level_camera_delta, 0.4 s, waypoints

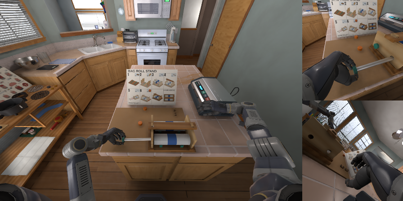R 347 516 461, -57 77 29, -79 -61 8, 52, tips 15 13 124, 21 80 125, 4 80 125, -13 81 122, -27 83 110. L -169 566 292, 59 81 0, 0 0 -100, 22, tips 15 -28 124, 21 -68 126, 4 -63 125, -13 -60 122, -28 -61 110. Base. Head 0 41. Camera 1533, 0 66 75, 100 0 0

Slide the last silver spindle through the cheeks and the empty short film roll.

R500500500500500500499t500501500i500500500m500500500r500500500l500500500 L502500500500500500484t501486496i499512497m500503499r500501500l500500500 B500500500 E500500
